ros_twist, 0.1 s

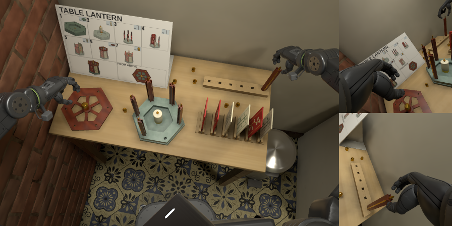R 596 -402 210, 0 0 -100, 96 27 0, 30, tips 12 18 104, 20 61 106, 5 61 105, -8 33 56, -18 33 50. L 532 298 260, 3 -27 -96, -88 45 -15, 30, tips 12 -18 105, 20 -60 105, 6 -61 105, -8 -34 55, -18 -33 50. Base. Camera 151 25 1063, 34 -3 -94, -9 -100 0

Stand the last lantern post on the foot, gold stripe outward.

right_twist: {linear: {x: -0.003, y: -0.001, z: -0.052}, angular: {x: 0.00, y: 0.00, z: 0.00}}
right_gripper: {position: 0.030}
right_thumb: {thumb_x: 0.000, thumb_y: 0.000, thumb_z: 0.000}
right_index: {index_x: 0.000, index_y: 0.000, index_z: 0.000}
right_middle: {middle_x: 0.000, middle_y: 0.000, middle_z: 0.000}
right_ring: {ring_x: 0.000, ring_y: 0.000, ring_z: 0.000}
right_little: {little_x: 0.000, little_y: 0.000, little_z: 0.000}
left_twist: {linear: {x: 0.000, y: 0.000, z: 0.000}, angular: {x: 0.00, y: 0.00, z: 0.00}}
left_gripper: {position: 0.029}
left_thumb: {thumb_x: 0.000, thumb_y: 0.000, thumb_z: 0.000}
left_index: {index_x: 0.000, index_y: 0.000, index_z: 0.000}
left_middle: {middle_x: 0.000, middle_y: 0.000, middle_z: 0.000}
left_ring: {ring_x: 0.000, ring_y: 0.000, ring_z: 0.000}
left_little: {little_x: 0.000, little_y: 0.000, little_z: 0.000}
cmd_vel: {linear: {x: 0.000, y: 0.000}, angular: {z: 0.00}}
